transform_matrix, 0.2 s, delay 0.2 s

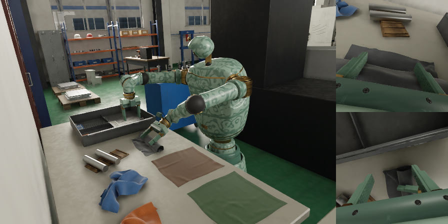R 578 -168 126, 0 0 -100, -100 0 0, 80. L 570 -5 36, 90 1 -44, 0 -100 -1, 100. Base. Camera 1020 1025 570, -48 -82 -32, -85 52 -7
right matrix: 0.001 -1.000 0.003 0.578 -1.000 -0.001 -0.003 -0.168 0.003 -0.003 -1.000 0.126; gripper: 0.080
left matrix: 0.443 0.001 0.896 0.570 -0.013 -1.000 0.007 -0.005 0.896 -0.015 -0.443 0.036; gripper: 0.100
base: 0.000 0.000 0.000

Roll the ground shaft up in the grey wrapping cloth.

left matrix: 0.448 0.001 0.894 0.586 -0.005 -1.000 0.004 -0.005 0.894 -0.006 -0.448 0.029
